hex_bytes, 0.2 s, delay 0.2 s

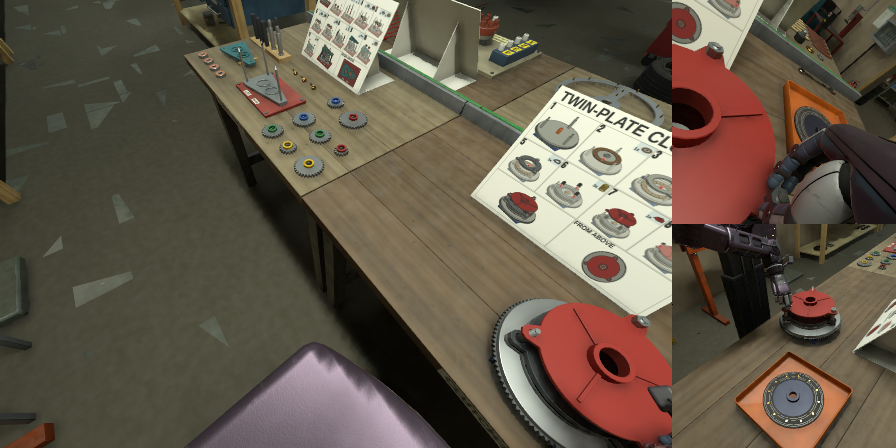R 423 453 -37, -1 100 0, 99 1 14, 14, tips 15 26 105, 20 50 105, 6 56 105, -8 35 50, -18 34 46. Base. Head 50 55. Camera 1427, 0 82 58, 100 0 0

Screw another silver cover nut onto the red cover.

800800800800800800A3A7FB80D8007FE7EE8008007CF8018007F58108027FC80C800800800800800
